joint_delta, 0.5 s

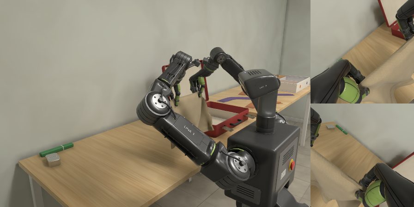R joints 123 40 -70 96 97 -103 55, 425 -144 325, -7 9 -99, 99 13 -6, 3, tips 16 30 123, 21 49 125, 5 48 126, -13 47 121, -28 48 109. L joints 134 28 -84 92 104 -92 62, 417 52 325, -7 -9 -99, -99 15 6, 4, tips 16 -29 124, 21 -48 125, 5 -48 126, -12 -48 122, -27 -49 110. Torso joints 222. Base. Camera -293 907 628, 67 -69 -26, -72 -69 -2

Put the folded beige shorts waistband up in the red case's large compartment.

R500501500498500499497497t502533486i498480490m500489494r500500500l500501500 L500500500497500498497496t503466485i497520490m500510494r500500499l500500500 B508376501
